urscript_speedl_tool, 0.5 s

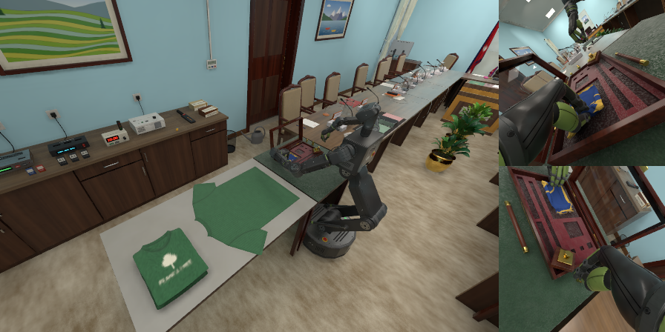R 756 1004 1695, 14 99 -3, -96 14 23, 0, tips 15 55 119, 24 46 124, 4 48 124, -13 51 121, -28 53 109. L 384 1099 1523, 32 91 27, -68 42 -60, 0, tips 17 -34 123, 21 -48 125, 6 -44 124, -12 -47 122, -28 -49 110. Base. Camera 1147, 2 62 79, 100 -4 0

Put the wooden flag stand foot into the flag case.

speedl(in_tool([0.000, 0.000, 0.000, 0.00, 0.00, 0.00]), a=5) # right
rq_move(255) # right
set_thumb([0.000, 0.000, 0.000]) # right
set_index([0.000, 0.000, 0.000]) # right
set_middle([0.000, 0.000, 0.000]) # right
set_ring([0.000, 0.000, 0.000]) # right
set_little([0.000, 0.000, 0.000]) # right
speedl(in_tool([0.001, 0.011, 0.012, -0.19, -0.01, 0.00]), a=5) # left
rq_move(255) # left
set_thumb([0.000, 0.000, 0.000]) # left
set_index([0.000, 0.000, 0.000]) # left
set_middle([0.000, 0.000, 0.000]) # left
set_ring([0.000, 0.000, 0.000]) # left
set_little([0.000, 0.000, 0.000]) # left
set_base([0.000, 0.000, 0.000])
